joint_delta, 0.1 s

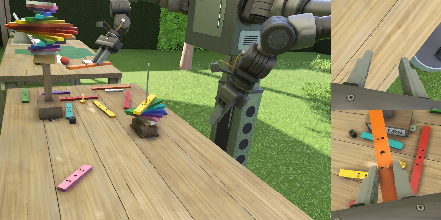R joints 100 40 -118 124 -38 -38 -47, 559 -175 190, 60 30 -74, 44 -90 0, 23. L joints 107 90 -125 133 -54 -3 -114, 333 394 134, 19 -37 -91, -89 -45 0, 42. Torso joints 776. Base. Camera 817 972 427, -44 -82 -36, -89 44 9

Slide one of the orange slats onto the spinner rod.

R540443531519473552513477 L500500500500500501499500 B500500500
